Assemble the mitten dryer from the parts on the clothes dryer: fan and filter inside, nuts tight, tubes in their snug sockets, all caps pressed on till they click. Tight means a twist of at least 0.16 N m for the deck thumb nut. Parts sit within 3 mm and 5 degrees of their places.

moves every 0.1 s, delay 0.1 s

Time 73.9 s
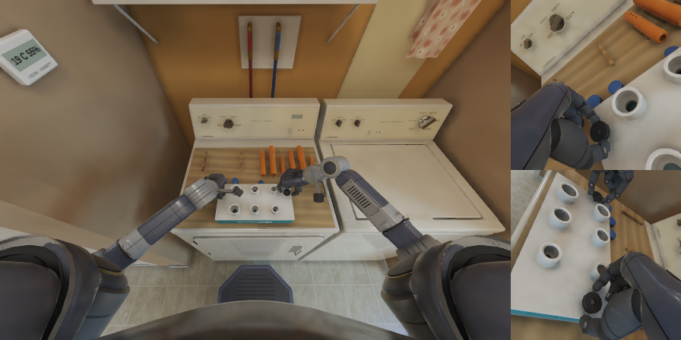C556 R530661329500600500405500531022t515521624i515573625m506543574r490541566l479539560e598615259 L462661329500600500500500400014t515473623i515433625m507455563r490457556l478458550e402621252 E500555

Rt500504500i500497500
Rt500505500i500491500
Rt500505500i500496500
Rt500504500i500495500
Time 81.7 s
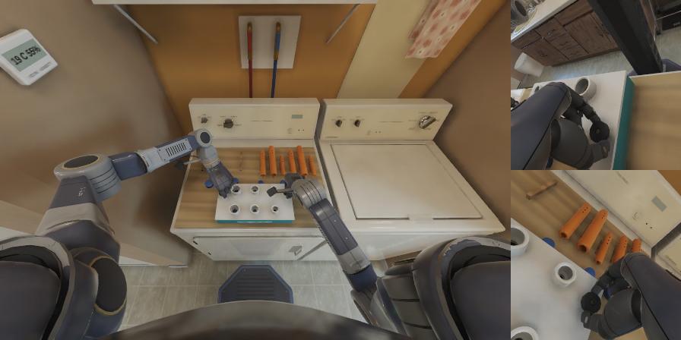C556 R530661329499600501513499599014t515526624i515566625m507545563r490543556l478542551e563635237 L462662329501600500453500588013t515473624i515433626m507456563r490457556l478458551e407585301 E500555

L499500499500503501500
R500500497
hold
hold
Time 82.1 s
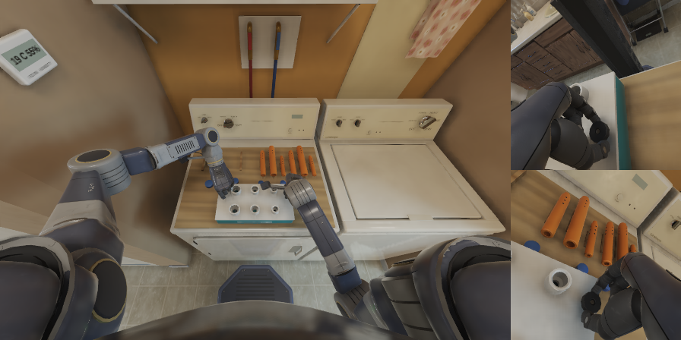C556 R530661329500600500521500598014t515527624i515566625m507545563r489543556l478542551e560635237 L462662329500600500459500591013t514473624i515433626m507456563r490457556l478458551e408585301 E500555

hold
hold
R500500497
hold
L500500499
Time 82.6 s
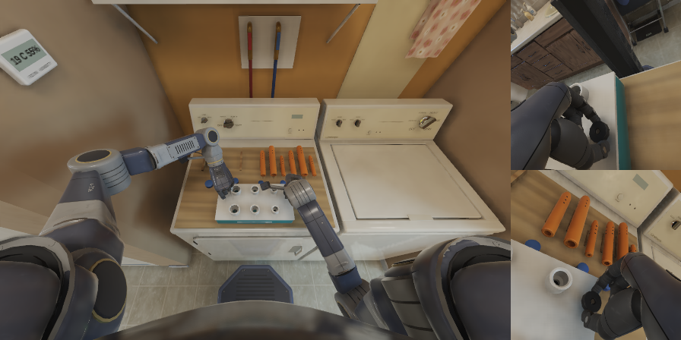C556 R530661329500600500520500598013t515528624i515567625m507545563r489543556l478542551e561635237 L462662329500600500459500591013t514473624i515433626m507456563r490457556l478458551e408585301 E500555

hold
Rt501507499i501492499 Lt501494499i501508498
R500499498500498500500t500502500i500498500 L499500499500498500500t500498500i500502500
R500499498500493500500t500499500i500501500 L499500499500493500500t500501500i500499500
R500500498500478500500t500497500i500502500 L500500499500479500500t500502500i500498500e485502489
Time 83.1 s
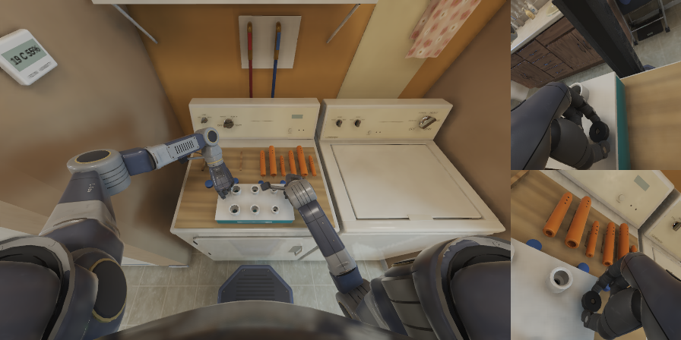C556 R530661329500600500516500599015t515527624i515569626m507545563r489543556l478542551e564634238 L462662329500600500455500589015t514473624i515432626m507456563r490457556l478458551e407585300 E500555

R501500499500463500500 L500500499501465500500t500504500i500497500
R501500498500455500500t500498500 L500500499501457500500e468508471
R500500498500451501500 L501499499500454500500t500502500
R500500499500450501500i500500499e554465530 L501499498500453499500i500499500m500500502r500501501l500501501e470506465
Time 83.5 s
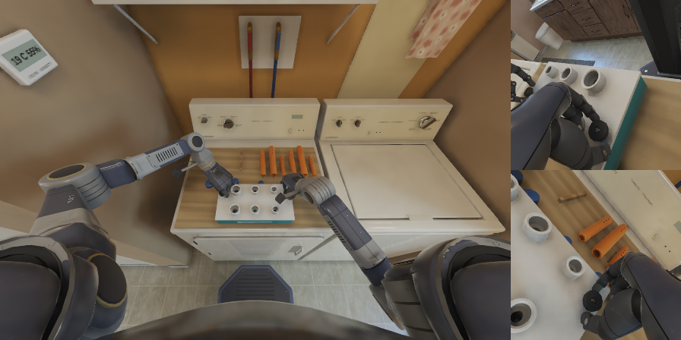C556 R530662328501600499453501588018t515525624i515571626m507545563r489543556l478542551e588625244 L462662329499600500412499547020t514477624i515429626m507456563r490457556l478458551e394588289 E500555

R501499499500451501500 L500499499500454499500t501500500m500501506r500503503
R501498500500453502500 L499499499500455500500t501501500r500502506l500501504e477498470
R501498501500454502500 L500500498500456500500m499500506l500501503
R500498500500457501500i501499500 L500500498501459500500m499500505r500500503l501501506
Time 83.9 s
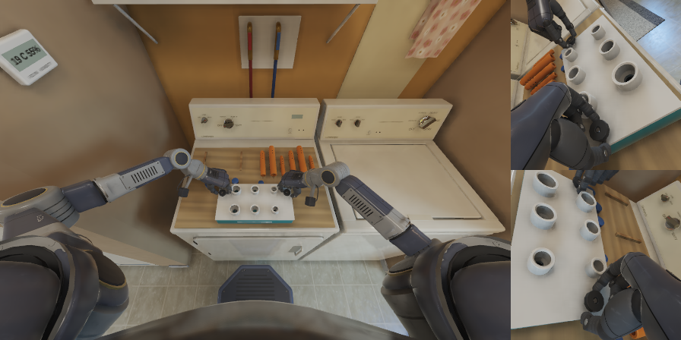C556 R530661328501600500406501535019t515525624i515571625m507545563r489543556l478542551e602610261 L462662329499600500402499480020t515477624i515429626m507457570r490460561l478460554e384587275 E500555

R499498500500461501500 L501499498501464500500i500500499m500500502r500500502l501501504e492505481
R500499500500464501500t500498500m500499504r500499502l500499501 L502499498500466499500m500500502r500500502l501501504e500529472
R500500499500463501500m500499506r500498506l501498505 L501499499500465499500r500500502e508542468
R500500499500461501500i499501500m500500506r500499504l500499503 L500499500500463500500i500499500r500500502
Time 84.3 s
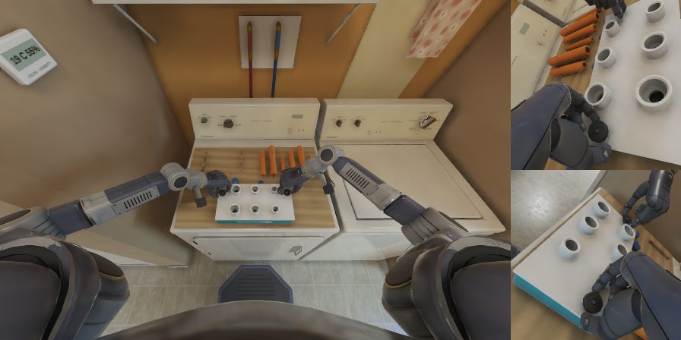C556 R530661328500600500402500478019t515523624i516570625m507544566r490542558l478541553e600604276 L463662328500600500426500433020t515478624i515429625m506457573r491460564l479461559e383596263 E500555

R500499499500460500500m499500506r501497504l501499505 L500499500500461501500m500500501
R500499499500457500500m499499505r501498504l501499504 L499500500500458501500r500500501
R500500499500458500500t500505500i500497500m500499504r500499505l501499504e473483536 L499500500500459501500t501496500i500503500
R500500500500471500500 L499500500500471501500
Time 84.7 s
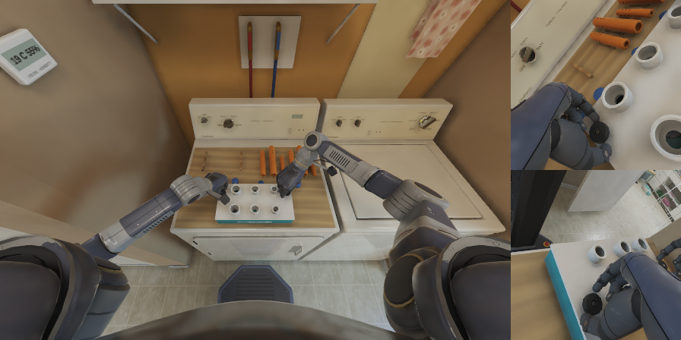C556 R530661328500600499434499425019t515523624i515571625m506543573r490539564l479539558e590597292 L463661329501600500478500403019t515477624i515429625m506457574r491460565l479461559e397617251 E500555

R500499500501487500500t500499500l500500501 L499500499500486501500t500496500i500504500
R500500498500499500500t500498500i500497501 L499501498500498501500t500501500i500503500
R500500498500509500500i500497501 L500501498500509501500i500504500
R500500499500526499500i500496500 L500501498500526501500
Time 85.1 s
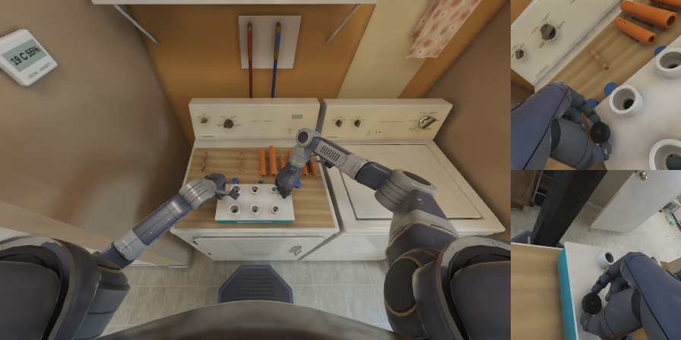C556 R530661328499600499439499421017t515523624i515567626m507543574r490540566l479539559e588597293 L462662329500600500484500401016t515476624i515433625m506457574r491460565l479461559e399619251 E500555

R500500499500540499500t500506499i500496499e525514468 L500501498499539501500t500495499
R501499499501544500500t501510498i501492498m500500498r500501498l500500498 L500500498499541500500t501491498i501506498m500500498r499499498l500499498
R501499499501542501500t501513498i502489497m500500497r500500497l501500497e521515462 L500500498500540499500t501488498i502510497m500500497r500500497l501500497
R500499499500539501500t501511498m500500497r500500497 L500499498500538499500t500491498i501510497m500500497r500500497l501500497
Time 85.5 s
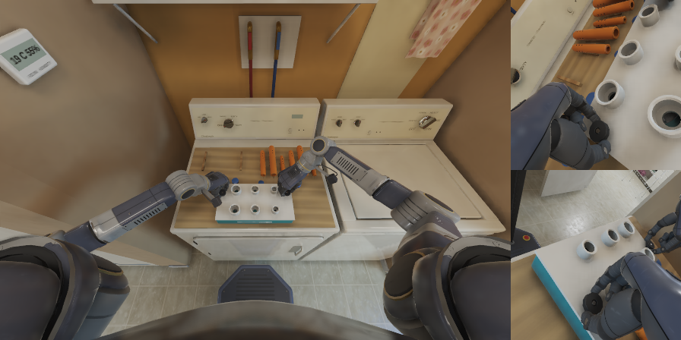C556 R530661328500600500404500472013t515526624i516566626m507543572r490540564l479539558e599603277 L462662329499600500431499427013t516472624i515433625m506457572r490459564l479461558e384598262 E500555

R500499499500537500500i501488497m500500497r500500497l501501498 L500499499500535500500i501511497m500500497r500500497l501500498e493460532
R501499499500536500500m500500497r500500497l501500498 L500499500500534500500m500500497r500500497l500500498
R501500499500538500500m500500497r500500497l500500498 L500499499500536499500m500500497r500500497l500500498
R501500499500542499500i501489497m500500497r500500497l500500498 L500499499500540499500m500500497r500500497l500500498
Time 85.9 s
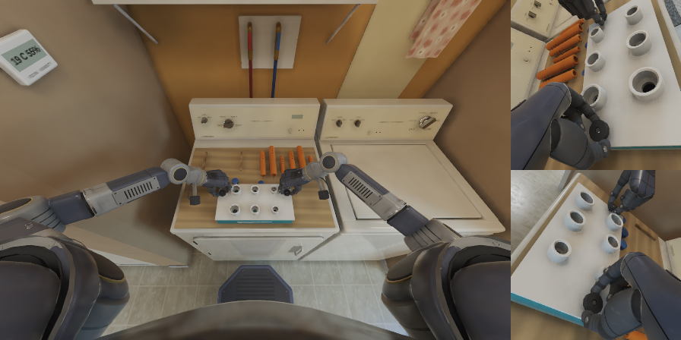C556 R530661328499600500404500528013t515527624i515566626m507544568r490540560l479540555e602610262 L462662329499600501404499472012t516472624i515433625m506457568r490460560l479461555e383588273 E500555

R501500499500545499500 L500499499499544499500
R501500499500547500500m500500497r500501498l500501498 L500499499499546500500m500500497r500499498l500499498e524502533
R501500499500549500500 L500499498500547500500
R502500499500550499500 L500499498500547500500e531493538
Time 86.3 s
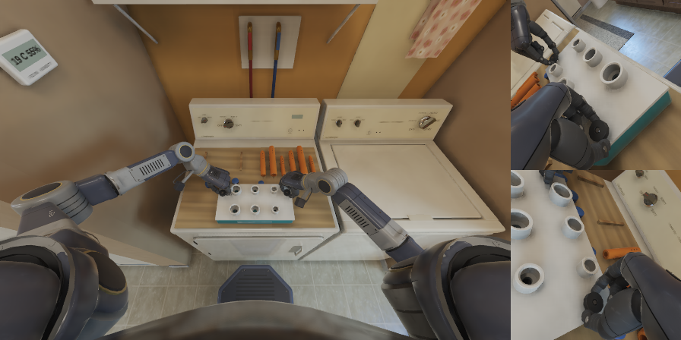C556 R530662328499600500445500584012t515528624i515567626m507544565r490541558l478541552e593621246 L462662329500600501408500539012t516472624i515433625m507457565r491459557l479460552e392590286 E500555

R502499499500550499500m500501498r500501499l500501499 L500499498500547500500t499492498m500499498r499499499l500499499
R502499499500549498500 L500499499500546500500
R502499499500544498500e435522489 L500499499500541500500e534490529
R502500498500526499500r499501499 L500499499500524501500r500499499l500499499
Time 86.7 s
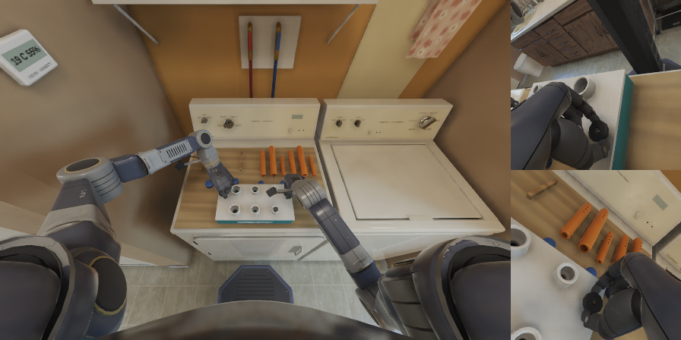C556 R530661329499600500514500599013t515527624i515567626m507545563r490541557l478542552e567634238 L463662329501600500453500588013t515472624i515433625m507456563r490458557l478459552e407586299 E500555

Ri502487496l500500499 L500499499500508501500
R502499497
R502499497500500499500
Ri501488497r500501499
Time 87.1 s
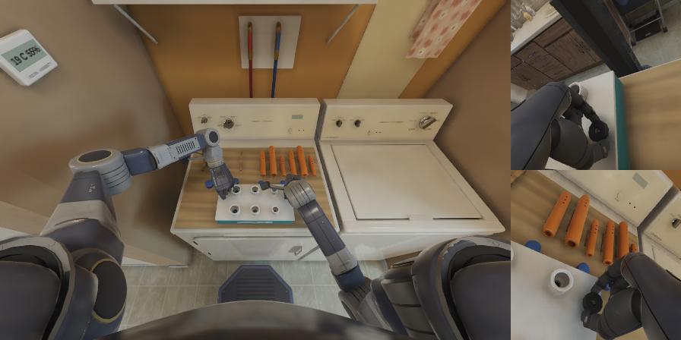C556 R530661328499600500522500598013t516527624i516566625m507545563r490542556l478542551e563634238 L463662329500600500460500592013t515472623i515433625m507456563r490458556l478458551e409585301 E500555

hold
Rt500507498i501492498 L499499498500499500500t500495499i501508498
R502499498501497499500t500502500i500497500r500500501 L500499498500498500500t500498500i500502500
R502499498501491499500t500499500i500501500 L500499499500493500500t500501500i500499500
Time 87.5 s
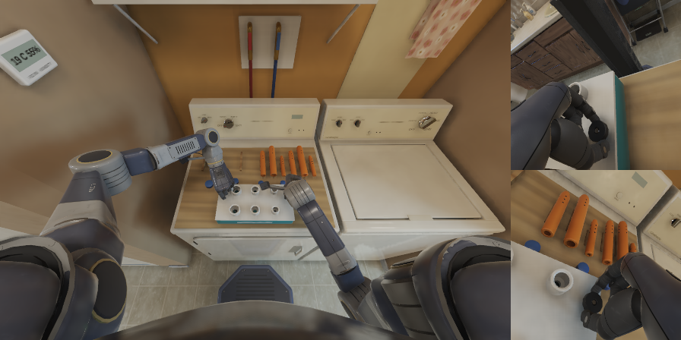C556 R530661328500600500521500598014t516527624i516567626m507545563r490543556l478542551e565634238 L463662328500600500459500591014t514472624i515432625m507456563r490458556l478458551e408585301 E500555

R502500498500476500500t500498500i500502500r500499500e535491505 L500499499500478500500t500502500i500498500
R502500498500462500500t499497500i500503500 L500499498500465500500
R501500498500453500500 L500499498501458500500e468508471
R500500498500449500500t500498500 L500499499501455500500
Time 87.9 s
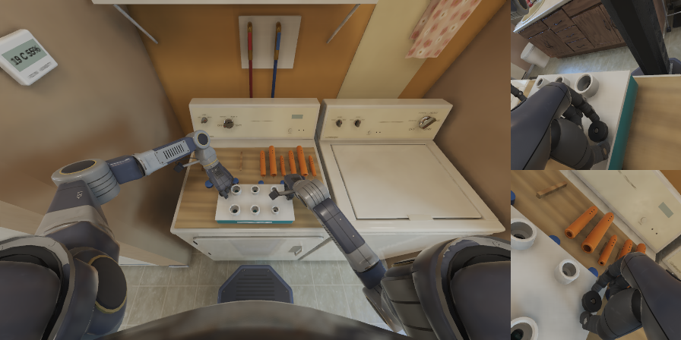C556 R530662328501600500472500596019t516524624i515570626m507545563r490542556l478542551e585627242 L462662329499600501422499563017t514474624i515430625m507456563r490458556l478458551e398588292 E500555

R501499499500449501500e554460532 L500499499500454499500e470506465
R501498499500451501500 L500500499500455499500
R500498500500452501500i501500499 L500500499500457500500
R501498501500453501500i501499499 L500499499500457500500e481494475
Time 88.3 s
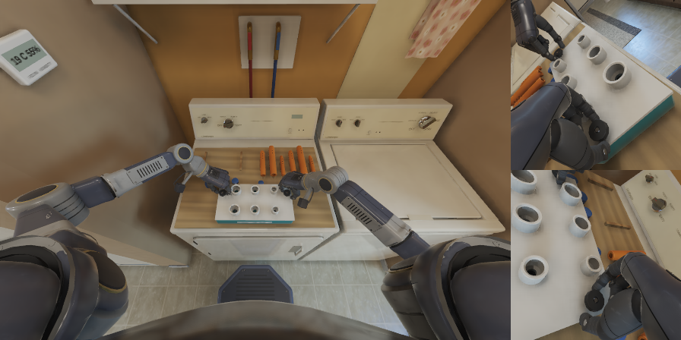C556 R530662328501600499414502552020t516523624i516571626m507545563r490542556l478542551e603610258 L462662329499600500400499499017t514474624i515430625m507456563r490458556l478458551e386590277 E500555

R501497501501455502500 L500499499500459500500
R500497501501459502500 L500499498500463500500e492507478
R499498500500462501500m500500501r500500501l500500501 L501499498500465500500e500531468
R499499499500461501500t499500500i499500500m500499505r500500503l500499503 L501500499501463500500
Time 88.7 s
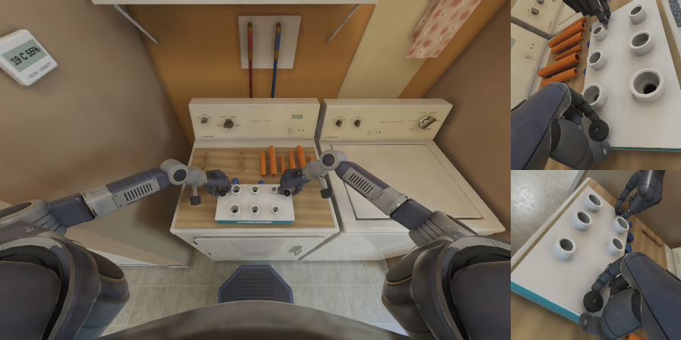C556 R530662328500600500400500491020t516523624i516571625m507545563r490542556l478542551e602603273 L462662328499600499417499445017t514474624i515430625m507456563r490458556l478458551e382594266 E500555

R500499499500459501500m500500506r500499503l501497504 L500500499501462500500e516544468
R500499500500458500500m500500506r500499506l501499504 L500499500501461500500t501501500m500500501r500500501l500500501
R500499500500455500500m499500506 L499499501500457501500t501502500m500501505r500502503l500501501
R500499500500458500500t500505500i500496500m499499505r500499506l501500505 L499499500500459501500t500497500i500504500m500501511r500502510l501503509
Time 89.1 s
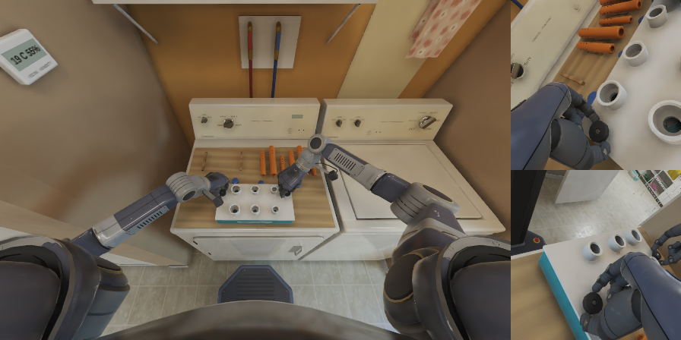C556 R530661328500600500427499432020t515523624i515571625m506544571r490541562l478540555e593597290 L463662329500600500463500407018t515475624i515430625m507456565r490458557l478458552e393614252 E500555

R500499500500472500500e480488523 L499500499500473501500
R500500499500488500500t500505500 L499500498500488501500t500501500i500504500
R500500498500500500500t500499500i500496500 L500501498500500501500t501499500i501501500l500500501
R500500498500511500500t500504499i500498500 L500501498500511501500t501494499i501505499m500500499r500500499l500500499
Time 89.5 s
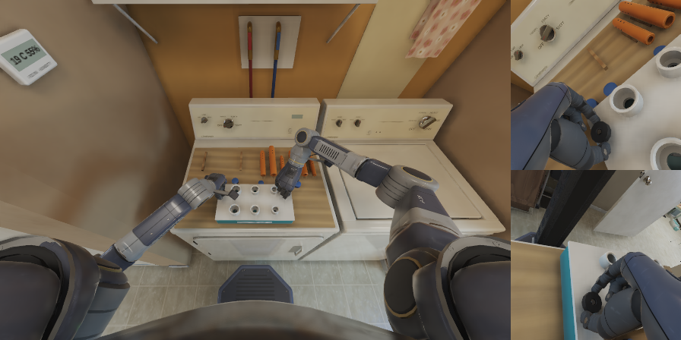C556 R530661328500600499445499416015t515525625i515568625m506543574r490540566l479539559e588594295 L462662329500600500486500401016t514476624i515433625m507457574r490460566l479461560e401621249 E500555

R500500498501528499500t500509498i500494499m500501498r500501498l500500498 L500501498499527501500t501489498i501509498m500500497r500500497l501500497
R500500499501541499500t501511498i501493498m500500497r500500497e526513468 L500501498499539501500i501510498
R500499499500544500500t502510498m500500497r500500497l501500497 L500500498500541500500t500490498i502511497m500500497r500500497l501499497
R500499499500542501500t502506499i500495499m500500497r500500497e522513464 L500500498500539499500i502512497m500500497r500500497
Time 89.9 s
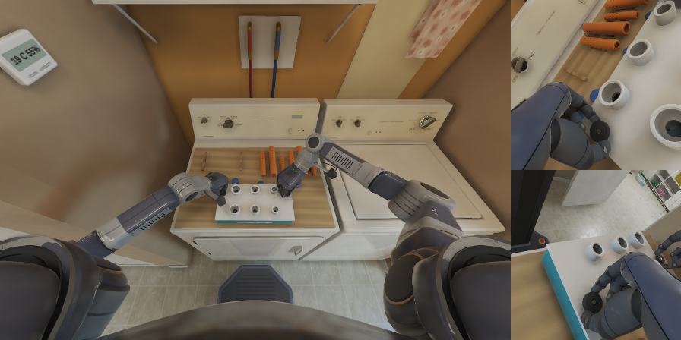C556 R530661328501600500410500456013t514527624i516567625m506543571r490540564l479539557e597600283 L462662329499600500440499420013t515473624i515433625m507457571r490460563l479461556e387605258 E500555

R500499499500540501500t502504499i500497499m500500497r500500497l501500498 L500501498499537499500m500500497l500500498
R500499499500539500500m500500497r500500497l500500498 L499500499499536500500i502511497m500500497r500500497l500500498
R500500499500539500500i500496499m500501498r500501498l500501498 L499500499500536500500
R501500498501542500500e508510466 L499500499500540499500m500500497r500499497l500499498
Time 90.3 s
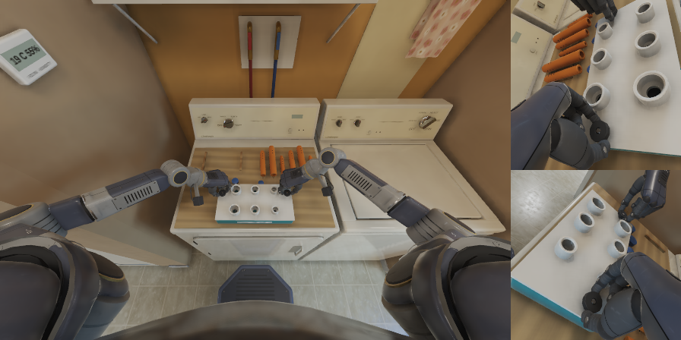C556 R530661328500600499401500514014t515527624i516568625m506544567r490540560l479540554e603605267 L462662329499600500407499463013t515473624i516433625m507457567r490460559l479460554e382589271 E500555

R501500498500545499500 L499500498500543499500
R500500498500547500500t501504499i501493498r500501499e492522466 L500500498500545499500
R500500499500548500500t501504499i501492498m500500499 L500500499499545500500m500499498r500499498l500499498
R500500500500548500500t501506499i501491498m500500498r500501498l500501499 L499500499499545500500
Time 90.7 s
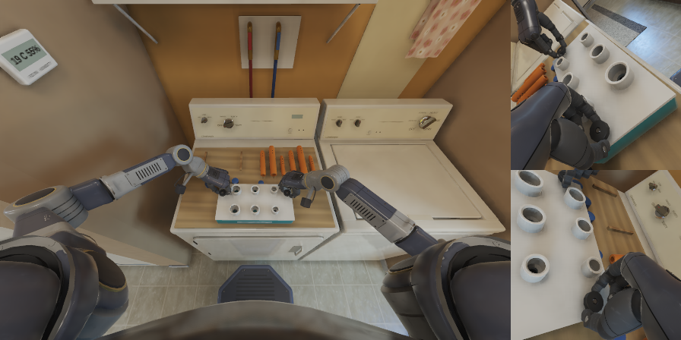C556 R530661328499600500434500575013t515528624i516568625m506544567r490541559l479540554e600615251 L463662329500600501404500528013t515472624i516433625m507456564r490459557l479459552e391591283 E500555

R501500500500549499500t501507499i501490498m500500497l500501498 L499500498500546500500e531492537
R502499499500550499500t501509498i501489498r499501498 L499500498500546500500i501512497m500499499r499498499
R502499499500550499500m500501498r499501498l500501498 L499500499500546501500
R501499499500540498500i501489497e440523490 L499500499500536501500e530491525
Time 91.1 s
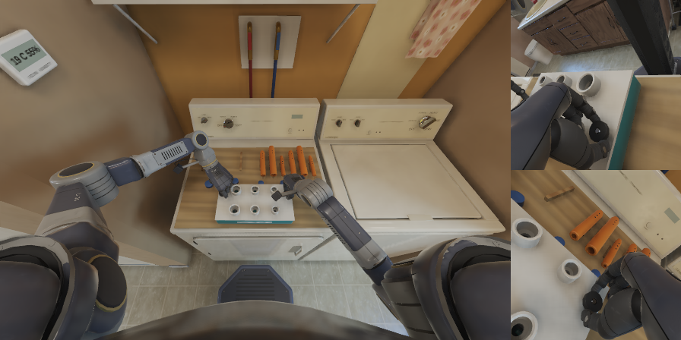C556 R530661328498600500503500600013t516528624i516567625m506545564r490542557l478542552e576631241 L462662329501600500445500584013t514472624i515433625m507455563r490457556l478458551e405588298 E500555

R501500499500520498500 L499500499500518500500
R502500498
hold
hold
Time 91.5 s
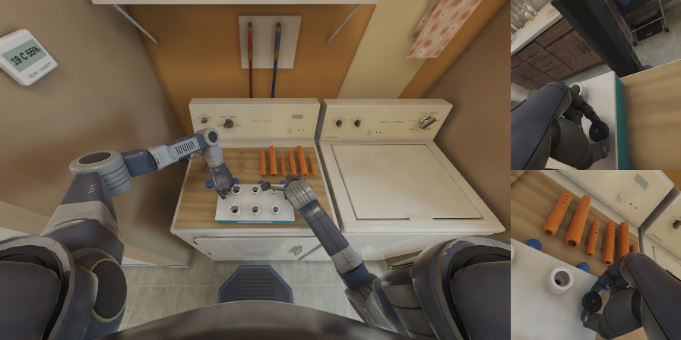C556 R530662328500600500520500598014t516528624i516567625m506545563r490543556l478542551e568633240 L463662329501600500459501591013t514472624i515433625m507455562r490457556l478458551e408586301 E500555

R500500498500500500500
hold
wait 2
R501499498500498500500t500506499i500493499 L499500499500498501500t501495499i501508498
R502499498500493500500t500501500i500498500 L499500498501494501500t500499500i500502500
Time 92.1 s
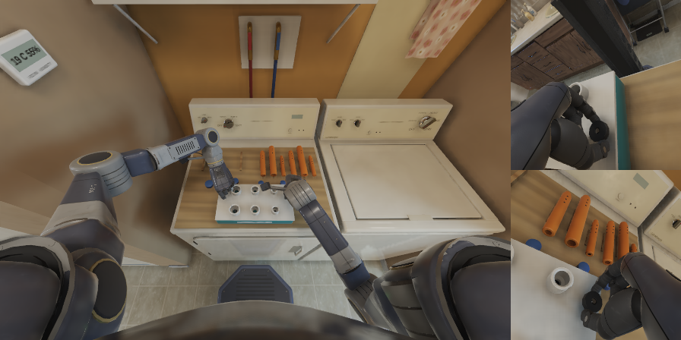C556 R530662328500600500520500598013t516528624i516567625m506545563r490543556l478542551e568633240 L463662329501600500459501591013t514472624i515433625m507455562r490457556l478458551e409586301 E500555

R502499499501478499500t500499500i500501500 L499500498501480500500t500501500i500499500
R501500499501463499500t500498500i501502500 L500500499500465500500t500502500i500498500e474508478
R501501498500454500500t499498500i500502500 L501500499500457500500t501503500i500497500
R500500498499450501500 L500500499500455500500e468509466
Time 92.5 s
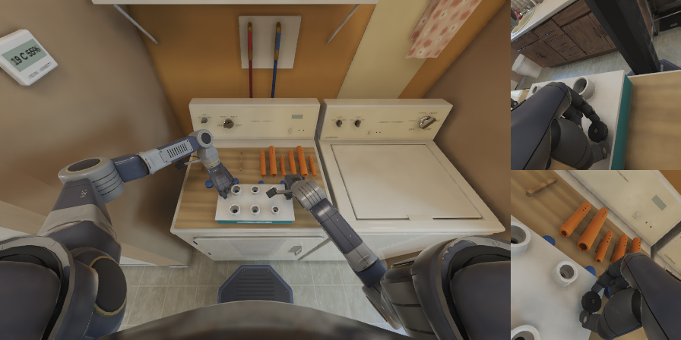C556 R530662328501600500481500598017t517526624i516570625m506545563r490543556l478542551e588625244 L462662329499600500429500571017t514474624i515430625m507455562r490457556l478458551e399589292 E500555

R500499499499450501500e552456532 L500499499501455499500i500499500m500500501
R500498499500452501500 L501499499501457499500t500501500m500501504r500501502l500501501
R501498499501453501500 L500499499500458500500t500501500m500501505e478502468
R501498500500453502500e512470538 L500499499500457500500m500501507r500502506l501502505
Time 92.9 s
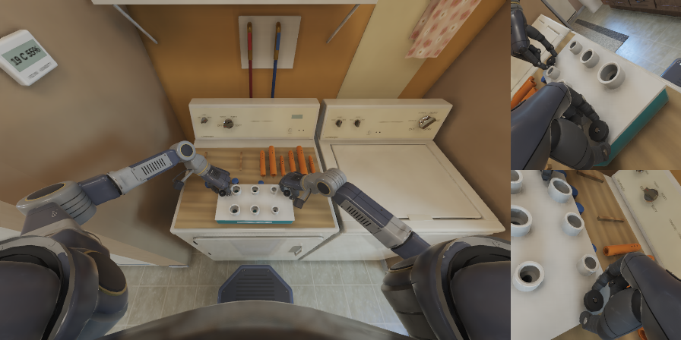C556 R530662328501600499420502560019t516525625i515571626m506545563r490543556l478542551e606607259 L462662329499600500401499511019t514476624i515429625m507455565r490457557l478459551e387592277 E500555

R500498501500454502500i501499499 L499500499501457500500t500501500m500500506r500501504l501501504
R499497501501457502500 L500500498500461499500m500500502e491507476
R500498500500460501500 L501500499500464500500i500499500m499500502r500500502l500500502e497517476
R500499500500460501500t499498500i499500501m500499504r500499502l501498502 L501500499500463500500
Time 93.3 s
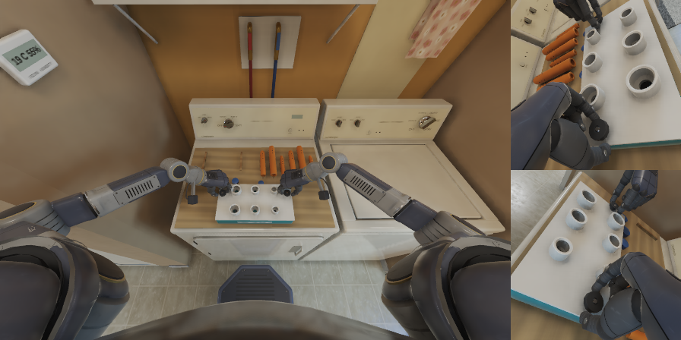C556 R531662328500600500400500498018t516525625i516570625m506545563r490543556l478542551e603600275 L462662329500600500412499452019t514477624i515429625m507456571r490459561l479460555e383594267 E500555

R500499500500459501500m500498507r500498506l500499503 L501500499500462500500r500500502l500500502
R500499499500458500500i499501501m500498508l501498506e476486539 L500500499500461500500
R500499499500455500500m500500503l500499504 L499499500501458501500r500501501
R500500499500458500500t500506500i500494500m500500505r500500505l501499505 L498499500501460501500t501496500i500505500m500500502r500501503l501500502
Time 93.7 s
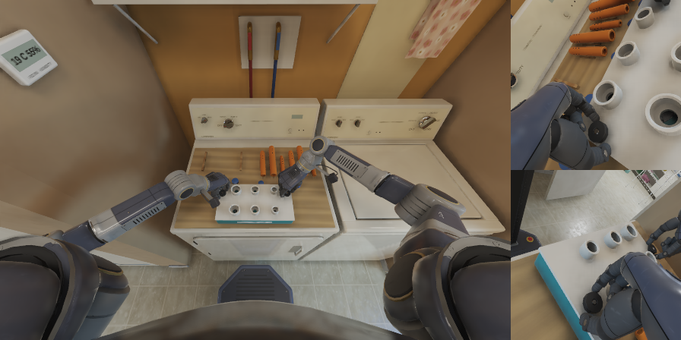C556 R531662328500600500421499438019t516523625i515571626m506543570r490541562l479540556e593595291 L463663328500600500453500412020t514477624i515429625m506456572r490459563l478461558e392613253 E500555

R500500499500472500500l500499503e479489523 L499499500500473501500
R500499499500488500500 L499500499500488501500t501496500i500505500
R500499499500500500500t499503499i500496499m500501500 L500500499500499501500t501499500i500501500
R500500499501512500500t499507498i501491498m500500498r500500498l501501498 L500500499500510501500t501494499i501505499m500500499r500500499l500500499
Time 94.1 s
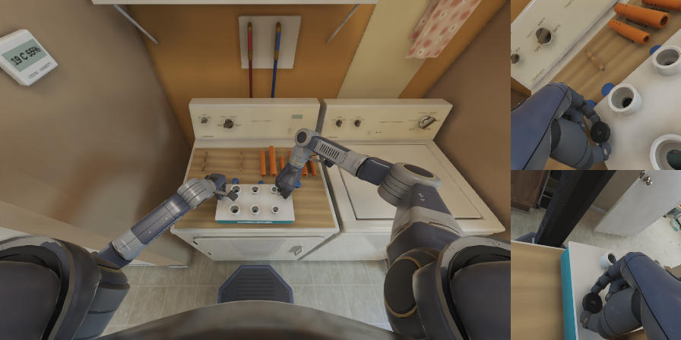C556 R530661328500600499447499415014t516526625i515567626m506543574r490541566l478539559e588592296 L462662329500600500485500401015t515475624i515433626m506456574r490460566l479461559e399620250 E500555

R500500499501529499500t500511497i502489497m500500497r500500497 L500501498499527501500t501490498i501509498m500500497r500500497l500500497
R500500499500541500500m500500497r500500497l501501497e527512469 L500501498499539500500t501489497i501510497
R500500499500543500500t502513497i501487496m500500497r500500497 L500501498500540500500t500489498i501512497m500500497r500500497l501500497
R500499500500542500500m500500497r500500497l500500498 L500501498500538499500m500500497r500500497
